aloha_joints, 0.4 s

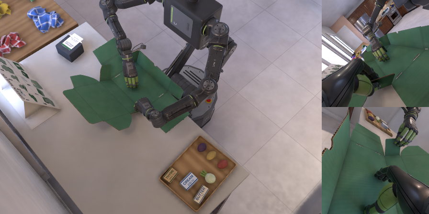R joints 69 41 -86 112 64 -49 12, 428 -42 796, 1 1 -100, 47 88 2, 85, tips 15 -5 124, 21 95 126, 4 94 124, -13 97 121, -28 97 106. L joints 77 35 -80 50 138 -85 -98, 546 168 869, -2 -36 -93, 28 89 -35, 0, tips 15 -39 124, 21 -51 126, 4 -52 125, -13 -53 121, -28 -49 109. Torso joints 344. Base. Camera 1149 892 2506, -36 -35 -87, -72 70 1
[1.348, 0.605, -1.402, 0.876, 2.416, -1.487, -1.713, 0.00, 0.015, -0.039, 0.124, 0.021, -0.051, 0.126, 0.004, -0.052, 0.125, -0.013, -0.053, 0.121, -0.028, -0.049, 0.109, 1.205, 0.722, -1.503, 1.956, 1.119, -0.859, 0.208, 0.89, 0.015, -0.005, 0.124, 0.021, 0.095, 0.126, 0.004, 0.094, 0.124, -0.013, 0.097, 0.121, -0.028, 0.097, 0.106, 0.344, 0.000, 0.000, 0.000]

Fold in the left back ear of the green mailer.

[1.415, 0.671, -1.470, 1.133, 2.285, -1.319, -1.459, 0.00, 0.017, -0.055, 0.118, 0.020, -0.042, 0.122, 0.004, -0.048, 0.123, -0.012, -0.050, 0.120, -0.027, -0.049, 0.109, 1.172, 0.733, -1.514, 1.948, 1.096, -0.820, 0.198, 0.85, 0.016, -0.001, 0.125, 0.021, 0.095, 0.126, 0.004, 0.095, 0.125, -0.013, 0.096, 0.121, -0.028, 0.098, 0.106, 0.343, 0.000, 0.000, 0.000]
